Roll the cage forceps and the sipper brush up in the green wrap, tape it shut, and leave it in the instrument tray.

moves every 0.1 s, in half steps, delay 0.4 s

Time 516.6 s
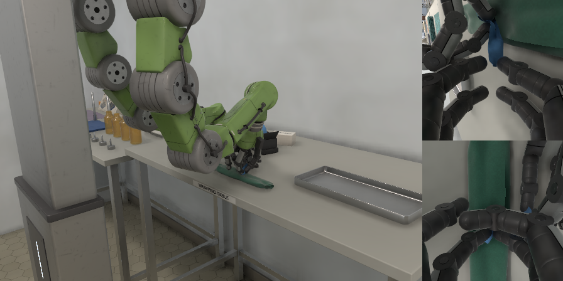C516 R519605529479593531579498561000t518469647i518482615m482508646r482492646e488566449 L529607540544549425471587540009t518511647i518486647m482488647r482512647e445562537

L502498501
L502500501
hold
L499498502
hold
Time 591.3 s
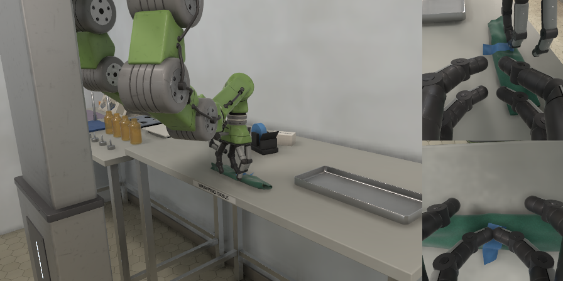C516 R514607521493600494439501580065t518459646i518541647m482507645r482494645e487550455 L511596558539540417410499457010t519513647i518487646m482488647r482512647e443553549

R501488498
R501490498
R506496499
R510498503499498502500
R512500507
R515498510500500503500
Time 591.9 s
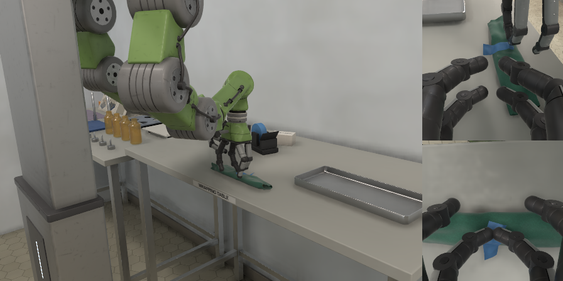C516 R514605521494600495439501580065t518459646i518541647m482507645r482494645e487549454 L511596558539540417410500457010t519513647i518487646m482488647r482512647e443553549

R517498511500500503500
R517498511499500502500
R514498508499500502500
R511498506
R506500502499500502500
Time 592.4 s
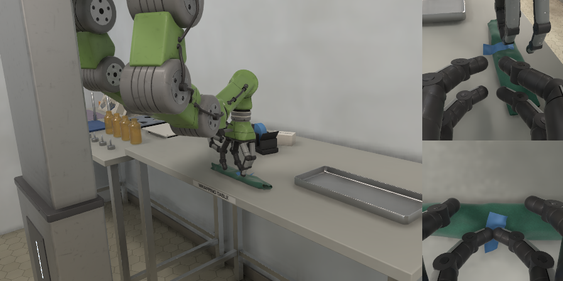C516 R517605523492600494439500579065t518459646i518541647m482507645r482494645e489548457 L511596558539540417410499457010t519513647i518487646m482488647r482512647e443553549

R504504501
R503506500
R501508498
R501510498
R500510497
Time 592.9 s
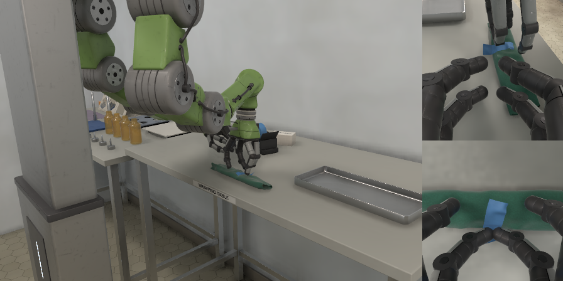C516 R520605526491599492439500579065t518459646i518541647m482507645r482494645e492547461 L511596558539540417410499457010t519513647i518487646m482488647r482512647e443553548

R500506497
hold
hold
hold
hold
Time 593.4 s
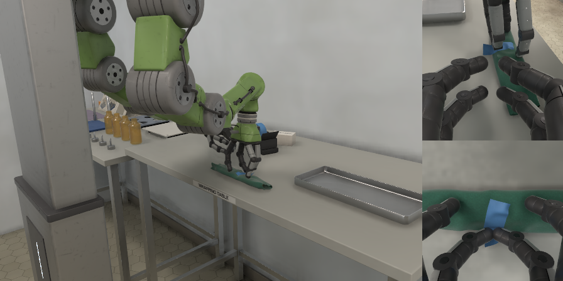C516 R521608526491599492439500579065t518459646i518541647m482507645r482494645e492548462 L511596558539540417410499457010t519513647i518487646m482488647r482512647e443553548

hold
R498500499
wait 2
R500500497
R498502496
hold
R497500495
R497500495
R495500493
hold
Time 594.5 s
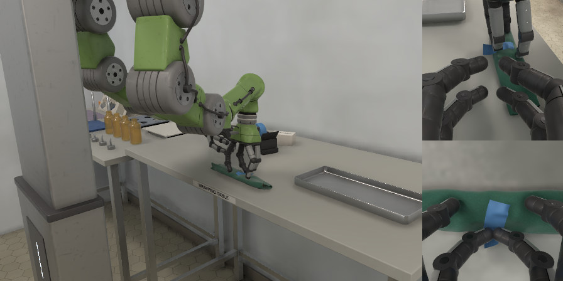C516 R521608526491599493439500579065t518459646i518541647m482507645r482494645e492548461 L511596558539540417410499457010t519513647i518487646m482488647r482512647e443553548

R495500496
R495500496
R495500493
hold
R497500495
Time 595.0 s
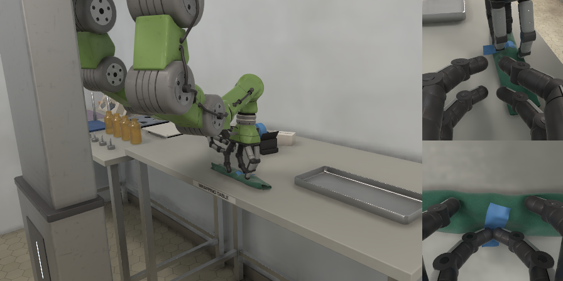C516 R520608525491599493439500579065t518459646i518541647m482507645r482494645e491549461 L511596558539540417410499457010t519513647i518487646m482488647r482512647e443553548

R497498495
R497498495
R495500496
R495500496
R497498495
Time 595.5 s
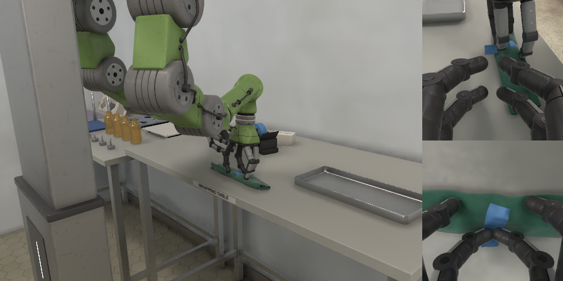C516 R519608524491599493439500579065t518459646i518541647m482506645r482494645e491549460 L511596558539540417410499457010t519513647i518487646m482488647r482512647e443553548

R497498495
R497500495
R494500495
hold
R497500495
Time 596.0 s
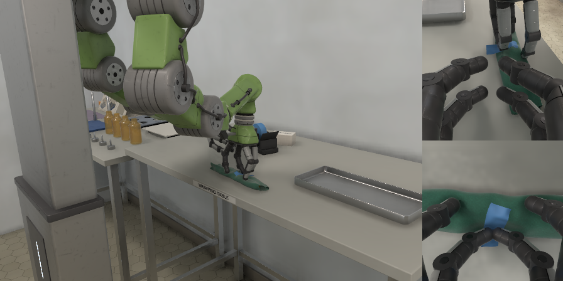C516 R519608524491599493439500579065t518459646i518541647m482506645r482494645e490549459 L511596558539540417410499457010t519513647i518487646m482488647r482512647e443553548

R497500495
R497500495
hold
hold
hold
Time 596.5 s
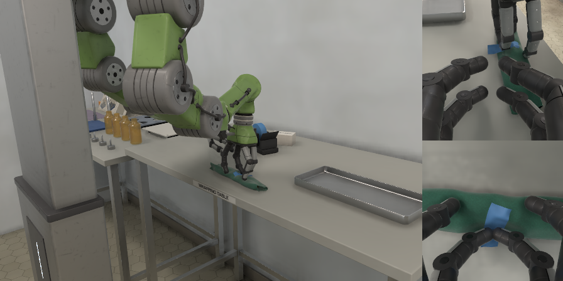C516 R518608523491599493439500579065t518459646i518541647m482506645r482494645e490549458 L511596558539540417410499457010t519513647i518487646m482488647r482512647e443553548

hold
R498496499499502502500
R498492499496504505500
R498488499494506508500
R500488500492506507500
R502490501492504507500
R500500497501500498500
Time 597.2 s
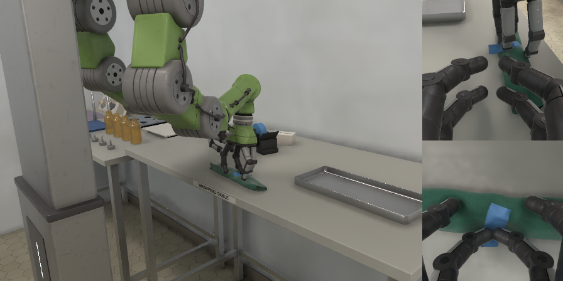C516 R517608523490599492439500579065t518459646i518541647m482506645r482494645e490549458 L511596558539540417410499457010t519513647i518487646m482488647r482512647e443553548

hold
hold
hold
hold
R500500500499500502500
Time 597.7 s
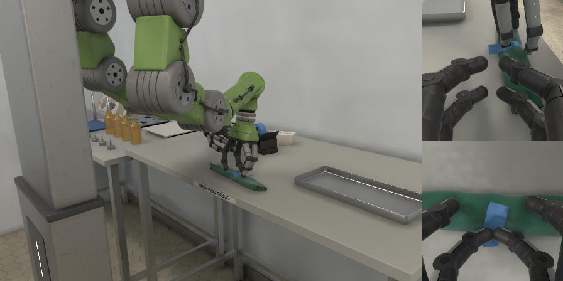C516 R518606523486598488442501581065t518459646i518541647m482506645r482494645e492547462 L511596558539540417410499457010t519513647i518487646m482488647r482512647e443553548

R502498501496502505500
R505494504494504508500
R505494504491506508500
R505494504490508510500
R506496502490508510500
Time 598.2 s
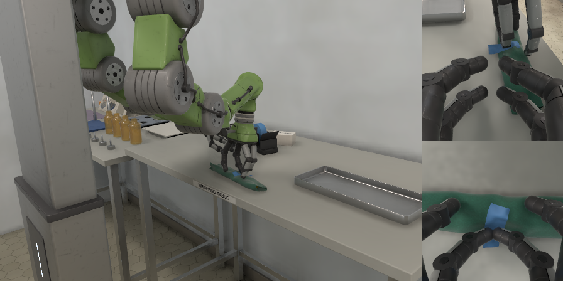C516 R517607523486598489442501581065t518459646i518541647m482506645r482494645e492547462 L511596558539540417410500457010t519513647i518487646m482488647r482512647e443553549

R506496502490508510500
R503496502490506510500
R503496502491506508500
R503498500495504506500
R500500497498502503500
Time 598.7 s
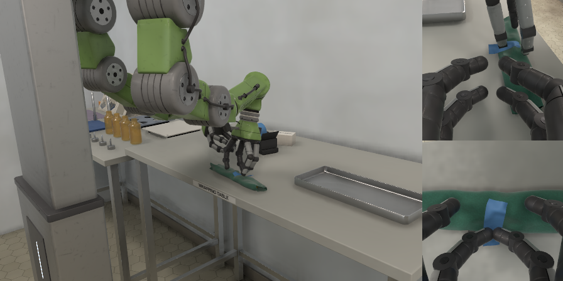C516 R518606524478596483446503584065t518459646i518541647m482506645r482494645e496544467 L511596558539540417410499457010t519513647i518487646m482488647r482512647e443553548

hold
hold
R500500497499500502500
R501502498
hold
